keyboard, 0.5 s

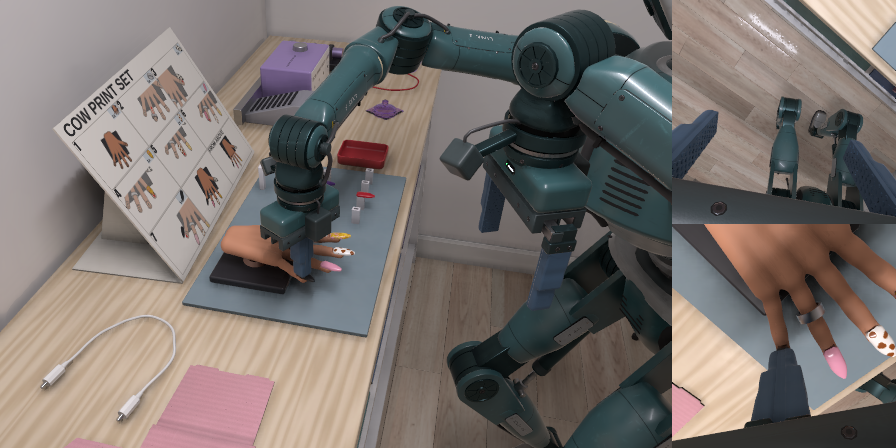R -43 589 682, 0 100 -1, 69 0 73, 0. L 182 389 469, 0 100 0, -19 0 98, 110. Base. Camera 666, 1 60 80, 100 -1 0

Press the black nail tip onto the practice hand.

R> f4
